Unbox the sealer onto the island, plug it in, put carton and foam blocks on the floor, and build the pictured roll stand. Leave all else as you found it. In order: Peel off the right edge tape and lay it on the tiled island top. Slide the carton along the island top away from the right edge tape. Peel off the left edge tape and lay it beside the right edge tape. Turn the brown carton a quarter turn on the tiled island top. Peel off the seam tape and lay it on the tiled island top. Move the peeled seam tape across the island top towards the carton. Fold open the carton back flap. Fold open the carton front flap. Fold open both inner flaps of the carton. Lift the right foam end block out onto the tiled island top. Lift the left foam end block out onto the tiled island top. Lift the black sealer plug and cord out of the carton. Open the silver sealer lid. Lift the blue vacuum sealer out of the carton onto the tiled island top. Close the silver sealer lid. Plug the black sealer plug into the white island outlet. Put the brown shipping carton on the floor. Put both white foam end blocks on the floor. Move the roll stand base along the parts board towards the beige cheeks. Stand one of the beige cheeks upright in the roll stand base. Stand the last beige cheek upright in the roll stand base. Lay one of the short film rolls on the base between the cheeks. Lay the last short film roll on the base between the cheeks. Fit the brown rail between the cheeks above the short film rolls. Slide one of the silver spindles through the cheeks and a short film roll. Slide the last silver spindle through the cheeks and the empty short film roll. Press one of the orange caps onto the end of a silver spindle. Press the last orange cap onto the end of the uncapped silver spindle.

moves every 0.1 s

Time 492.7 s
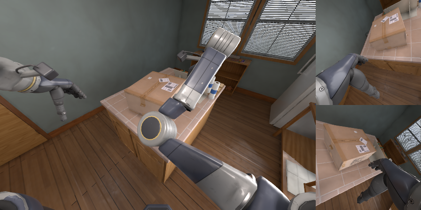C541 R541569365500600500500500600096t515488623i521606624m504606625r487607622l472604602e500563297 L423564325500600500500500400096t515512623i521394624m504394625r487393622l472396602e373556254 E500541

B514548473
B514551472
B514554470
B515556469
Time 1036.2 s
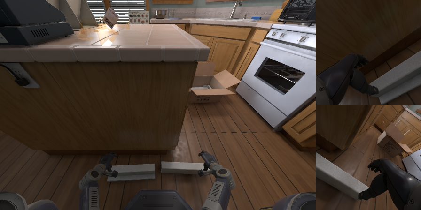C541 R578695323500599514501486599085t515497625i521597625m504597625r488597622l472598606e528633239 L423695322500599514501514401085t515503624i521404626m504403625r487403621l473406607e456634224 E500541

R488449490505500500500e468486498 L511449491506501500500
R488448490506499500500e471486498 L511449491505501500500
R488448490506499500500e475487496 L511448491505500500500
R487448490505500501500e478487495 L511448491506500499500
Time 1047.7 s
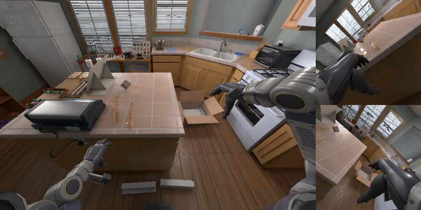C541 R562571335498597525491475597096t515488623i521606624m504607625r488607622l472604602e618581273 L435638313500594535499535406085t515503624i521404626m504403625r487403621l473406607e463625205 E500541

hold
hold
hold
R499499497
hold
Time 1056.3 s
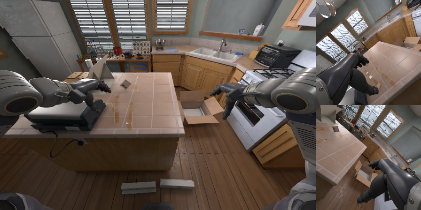C541 R562571334498597525491475596096t515488623i521606624m504607625r488607622l472604602e619581272 L443569337511594532483534407085t515503624i521404626m504403625r487403621l473406607e374567258 E500541

L490506496495495504500e498480493
L491504496495495503500e499483495
L492503496496496502500e499486494
L495502497498497501500e500489495
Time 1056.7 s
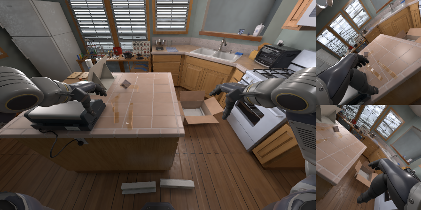C541 R562571334498597525491475596096t515488623i521606624m504607625r488607622l472604602e619581272 L438571336504596526488526404085t515503624i521404626m504403625r487403621l473406607e373560255 E500541

L497501498499498501500
hold
L500499499
hold
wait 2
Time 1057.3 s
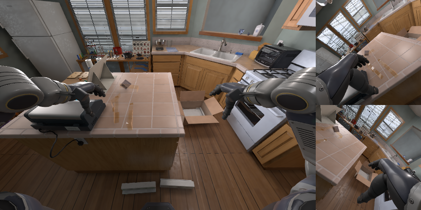C541 R562571334498597525491475596096t515488623i521606624m504607625r488607622l472604602e619581273 L437571335503597525490525404085t515503624i521404626m504403625r487403621l473406607e373558254 E500541

B500502500
B500506500
B500512500
B500519500
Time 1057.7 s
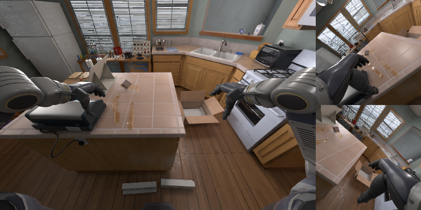C541 R562571334497597525491475596096t515488623i521606624m504607625r488607622l472604602e617581273 L437571335502597525490525404085t515503624i521404626m504403625r487403621l473406607e372558254 E500541

B500525500
B500531501
B500537501
B500542500
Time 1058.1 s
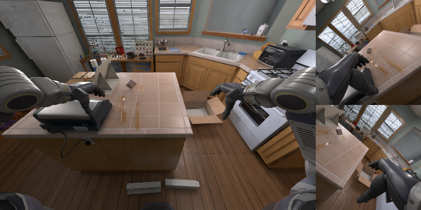C541 R562571334498597525491475596096t515488623i521606624m504607625r488607622l472604602e616581273 L437571335502597525490525404085t515503624i521404626m504403625r487403621l473406607e370558254 E500541

B500547500
B500551501
B500555501
B500559500
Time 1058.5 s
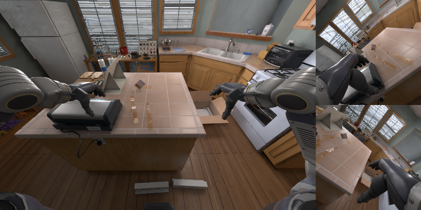C541 R562571334498597525491475596096t515488623i521606624m504607625r488607622l472604602e618581273 L437571335502597525490525404085t515503624i521404626m504403625r487403621l473406607e373558254 E500541

B500562500
B500564501
B500566501
B500567501
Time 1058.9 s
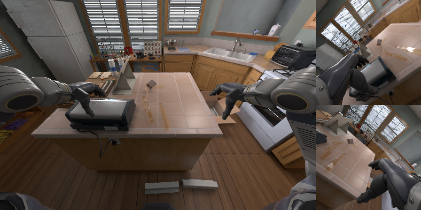C541 R562571334498597525491475596096t515488623i521606624m504607625r488607622l472604602e618581273 L437571335502597525490525404085t515503624i521404626m504403625r487403621l473406607e373558254 E500541

B500567501
B500567501
B500566500
B500565500
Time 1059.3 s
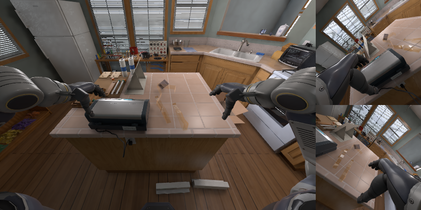C541 R562571334498597525491475596096t515488623i521606624m504607625r488607622l472604602e619581273 L437571335503597525490525404085t515503624i521404626m504403625r487403621l473406607e373558254 E500541

B499563501
B499560501
B500556500
B500552500
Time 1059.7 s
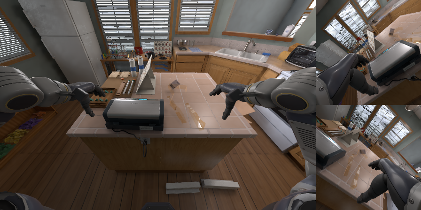C541 R563571334498597525491475596096t515488623i521606624m504607625r488607622l472604602e619581273 L437571335503597525490525404085t515503624i521404626m504403625r487403621l473406607e374558255 E500541

B500548501
B500544501
B500538500
B500532500
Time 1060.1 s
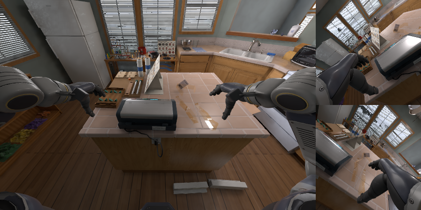C541 R563571334498597525491475596096t515488623i521606624m504607625r488607622l472604602e619581272 L437571335503597525490525404085t515503624i521404626m504403625r487403621l473406607e374558254 E500541

L503499498 B500527500
B500521500
B500514500
B500507500
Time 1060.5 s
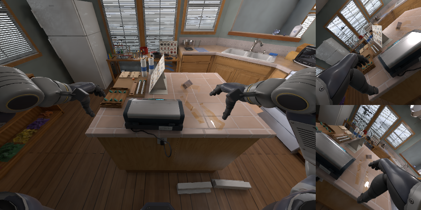C541 R563571334498597525491475596096t515488623i521606624m504607625r488607622l472604602e620581272 L438572335503597525490525404085t515503624i521404626m504403625r487403621l473406607e374558255 E500541

B501504500
B502506500
B505513499
B508521498
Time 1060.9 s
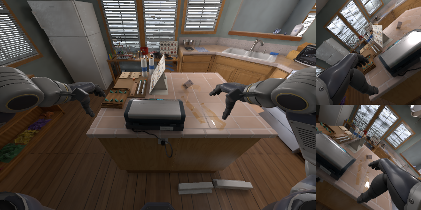C541 R562572334497597525491475596096t515488623i521606624m504607625r488607622l472604602e617581273 L437571335502597525490525404085t515503624i521404626m504403625r487403621l473406607e371558255 E500541

B511528497
R493499500 B513534496
B515540495
B517546495
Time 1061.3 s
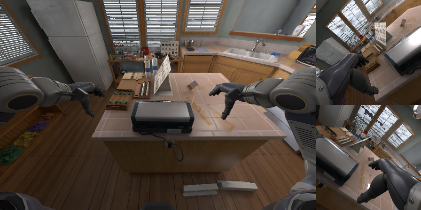C541 R562571334498597525491475596096t515488623i521606624m504607625r488607622l472604602e618581273 L437571335503597525490525404085t515503624i521404626m504403625r487403621l473406607e373558254 E500541

B519550495
B521554494
B522558493
B523561493
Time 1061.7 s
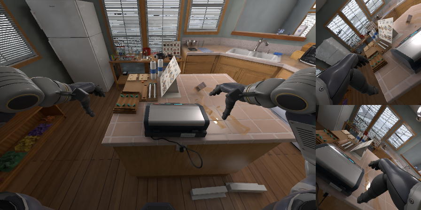C541 R562571334498597525491475596096t515488623i521606624m504607625r488607622l472604602e618581273 L437571335502597525490525404085t515503624i521404626m504403625r487403621l473406607e373558255 E500541

B524563493
B525564493
B525565493
B524564493
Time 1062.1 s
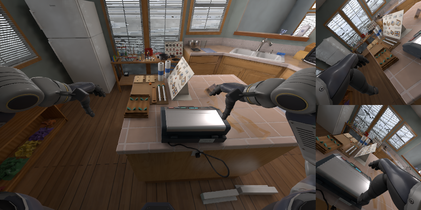C541 R562571334498597525491475596096t515488623i521606624m504607625r488607622l472604602e615581274 L437571335503597525490525404085t515503624i521404626m504403625r487403621l473406607e370558256 E500541

B523562493
B523560494
B522558494
B521554494
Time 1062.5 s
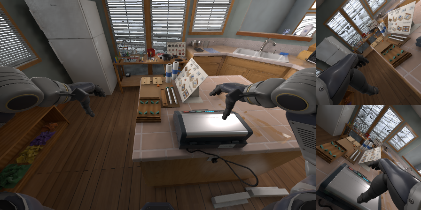C541 R562571334498597525491475596096t515488623i521606624m504607625r488607622l472604602e619581273 L437571335503597525490525404085t515503624i521404626m504403625r487403621l473406607e374558254 E500541

B519550494
B517545495
B515539496
B513533497
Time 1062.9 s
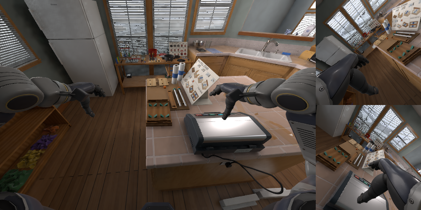C541 R563571334498597525491475596096t515488623i521606624m504607625r488607622l472604602e620581272 L438572335503597525490525404085t515503624i521404626m504403625r487403621l473406607e374558254 E500541

B510527497
B507520497
B505513498
B502506499
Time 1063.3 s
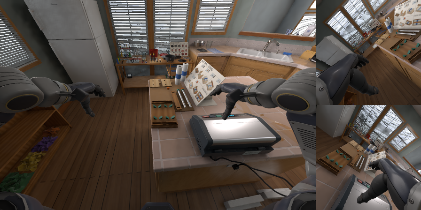C541 R563571334498597525491475596096t515488623i521606624m504607625r488607622l472604602e620581272 L438572335503597525490525404085t515503624i521404626m504403625r487403621l473406607e374558254 E500541

B500504497
B501510490
B503520481
B504529472
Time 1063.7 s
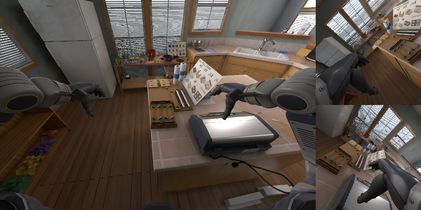C541 R562572334497597525491475596096t515488623i521606624m504607625r488607622l472604602e616581272 L437571335502597525489525404085t515503624i521404626m504403625r487403621l473406607e370558256 E500541

B505536465
B506543458
B507550452
B508555447
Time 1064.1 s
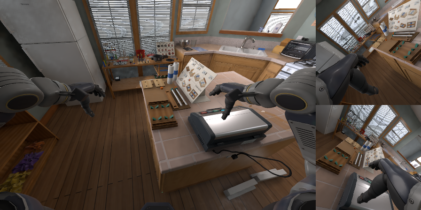C541 R562571334498597525491475596096t515488623i521606624m504607625r488607622l472604602e618581273 L437571335503597525490525404085t515503624i521404626m504403625r487403621l473406607e373558255 E500541

B509558443
B510560440
B510562438
B510563438
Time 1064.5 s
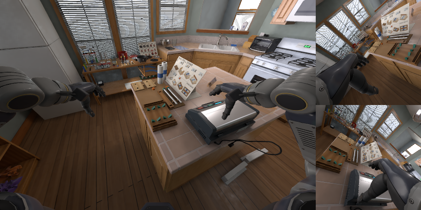C541 R562571334498597525491475596096t515488623i521606624m504607625r488607622l472604602e619581273 L437571335502597525490525404085t515503624i521404626m504403625r487403621l473406607e373558255 E500541

B510563439
B510560441
B509557444
B508553448
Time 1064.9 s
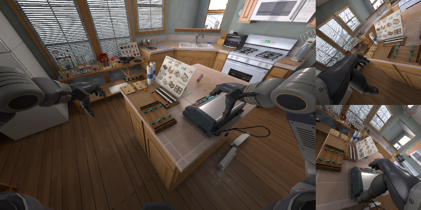C541 R563571334498597525491475596096t515488623i521606624m504607625r488607622l472604602e619581273 L437572335503597525490525404085t515503624i521404626m504403625r487403621l473406607e374558255 E500541

B507547454
B506540460
B504533467
B503526475
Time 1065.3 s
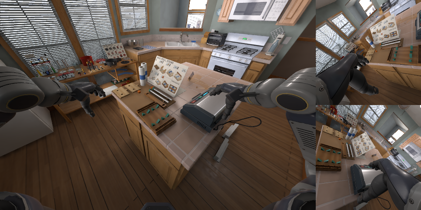C541 R563571334498597525491475596096t515488623i521606624m504607625r488607622l472604602e620581272 L438572335503597525490525404085t515503624i521404626m504403625r487403621l473406607e374558254 E500541

B502518483
B501509491
B501504496
B504507493
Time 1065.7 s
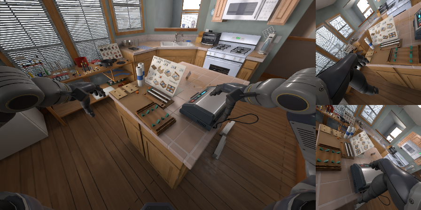C541 R563571334498597525491475596096t515488623i521606624m504607625r488607622l472604602e619581272 L438571335503597525490525404085t515503624i521404626m504403625r487403621l473406607e374558255 E500541

B508516484
B513526475
B517534468
B521540462
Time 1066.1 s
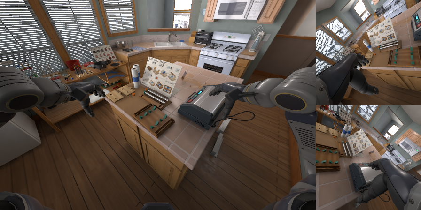C541 R562572334497597525491475596096t515488623i521606624m504607625r488607622l472604602e615581273 L437571336502597525490525404085t515503624i521404626m504403625r487403621l473406607e369558258 E500541

B524545457
B527549452
B529553447
B531556444
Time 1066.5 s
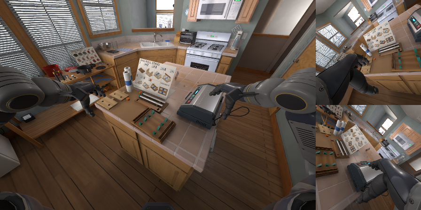C541 R562571334498597525491475596096t515488623i521606624m504607625r488607622l472604602e618581273 L437571335502597525490525404085t515503624i521404626m504403625r487403621l473406607e373558255 E500541

B532558443
B533558443
B532558443
B531556444
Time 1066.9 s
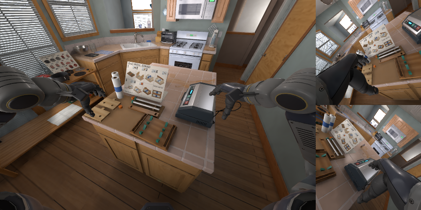C541 R562571334498597525491475596096t515488623i521606624m504607625r488607622l472604602e617581272 L437571335503597525490525404085t515503624i521404626m504403625r487403621l473406607e371558259 E500541

B529553447
B527549451
B524545456
B521539462
